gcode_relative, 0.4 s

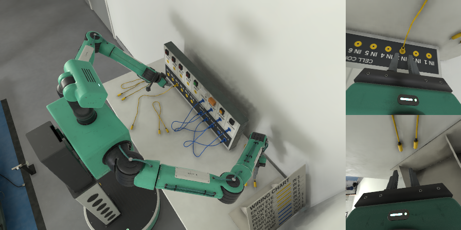R 584 -554 906, -47 -43 -77, 67 -74 0, 30. L 660 233 920, 64 -8 -76, 13 99 0, 26. Base. Camera -26 -627 2127, 37 43 -82, 77 -64 0

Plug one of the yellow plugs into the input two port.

T2 G91 G1 X-37.1 Y15.3 Z22.1 A0.0 B-0.2 C8.5 S26.2
